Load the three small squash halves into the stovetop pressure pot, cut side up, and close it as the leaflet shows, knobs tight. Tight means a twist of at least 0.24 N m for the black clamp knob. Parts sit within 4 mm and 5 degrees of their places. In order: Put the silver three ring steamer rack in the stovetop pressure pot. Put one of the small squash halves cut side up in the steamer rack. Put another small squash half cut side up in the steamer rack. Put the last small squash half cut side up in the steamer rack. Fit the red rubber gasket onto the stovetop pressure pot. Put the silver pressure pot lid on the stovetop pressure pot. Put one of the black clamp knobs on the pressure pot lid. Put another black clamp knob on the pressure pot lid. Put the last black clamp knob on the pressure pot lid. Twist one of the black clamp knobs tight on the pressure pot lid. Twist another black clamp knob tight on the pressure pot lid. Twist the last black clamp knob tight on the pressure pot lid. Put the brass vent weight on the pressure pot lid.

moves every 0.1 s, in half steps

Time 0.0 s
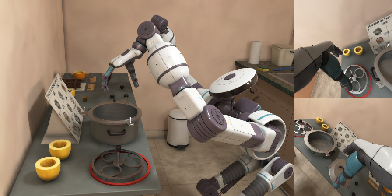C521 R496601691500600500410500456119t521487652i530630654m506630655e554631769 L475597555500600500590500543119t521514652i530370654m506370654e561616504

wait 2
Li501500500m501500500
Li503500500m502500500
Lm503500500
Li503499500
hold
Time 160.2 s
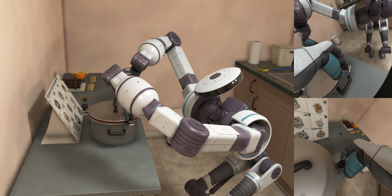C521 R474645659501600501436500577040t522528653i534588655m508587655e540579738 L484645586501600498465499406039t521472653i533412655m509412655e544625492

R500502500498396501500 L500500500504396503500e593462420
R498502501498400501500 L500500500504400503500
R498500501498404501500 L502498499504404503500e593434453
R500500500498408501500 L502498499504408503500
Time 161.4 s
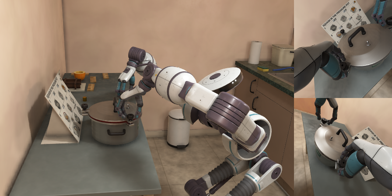C521 R474645659499600500446500416039t522528653i534588655m508587655e527654767 L484645586501600501600499494039t521472653i533412655m509412655e573596484

R498502501499408498500 L501500502498406501500e431506551
R497502499501408497500 L498500501498406501500e412524558
R497500499501408497500t500503500i500496500m501497500 L500502500496406500500t500497500i500503500m500503500e409522570
R499500498501406497500t500506500i500492500m501494500 L500502500496404500500t500493500i500507500m500507500
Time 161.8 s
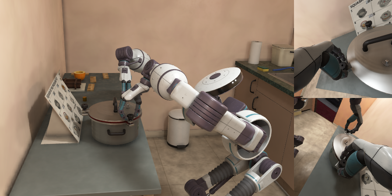C521 R474645659499600500511501401037t522529653i534586655m509586655e529640766 L484645586500600502581499559037t521470653i533414655m509413655e557599494

R500500500499412498500t499510500i500489500m500491500 L501500502496410500500t500490500i500510500m500510500
R500500500499444498500t499511500i500498500m500490500 L502498504496442500500t500489500i500511500m500511500
R500502500501486497500t500501499i499497499m500499499 L499500503496484500500t502495499i500501499m500501499
R500502500503536496500t501508497i499494497m500496497 L498502501497536499500t504487496i499504498m499504497
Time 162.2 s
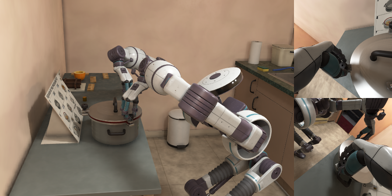C521 R474645659499600500539500408028t521534654i534582655m509582655e527627761 L484645586499600500560500580028t520467654i534419655m509419655e551595505

R501504502501574497500t501517494i498489496m499492495 L500502500499576498500t505478493i498508496m499508495e526534434
R500502500500592500500t502520494i498488497m499490496 L499500498500592500500t504479493i498510497
R500500500500596500500t503520494i498487497m499488496 L498500501500594500500t502477493i499513496m500511496
R497500499502596499500 L497500499502594499500e526572421
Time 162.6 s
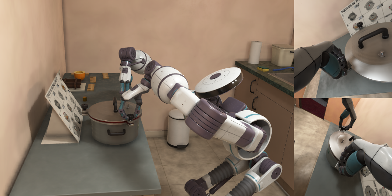C521 R474646659501600500475500403025t521536652i534581655m508581654e529646767 L485645586501600499596500527025t521465653i534419654m509420654e556605491

R498500501501596502500 L498500501503596501500
R498500501501596502500m500491497 L498500501503596501500i498512497
R498500501501596502500 L498500501503594501500e506584453
R499500503503594501500e525428506 L498500501504594498500
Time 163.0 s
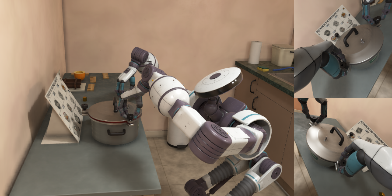C521 R474646659501600500419501442025t523535653i534581655m508580654e528651767 L485645586499600499591500459025t521465653i534419654m509420654e560622478

R499500503501592502500t500521494 L498500501504594498500
R498500501501592502500 L498500501504592498500
R499500503503592501500 L498500501502592499500
R499500503502592499500 L498500501501592497500e446558535
